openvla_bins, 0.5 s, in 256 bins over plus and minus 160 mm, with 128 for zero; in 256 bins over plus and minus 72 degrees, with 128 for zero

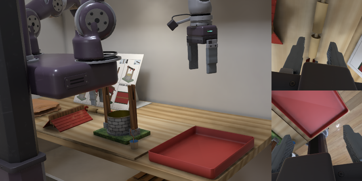R 200 -70 1016, 7 97 21, 33 18 -93, 94. L -180 50 1608, 7 97 23, 66 -22 72, 44. Base. Camera 460, -7 -97 -22

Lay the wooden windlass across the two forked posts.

128 128 128 128 128 128 255 128 140 131 127 128 129 119 128 128 128
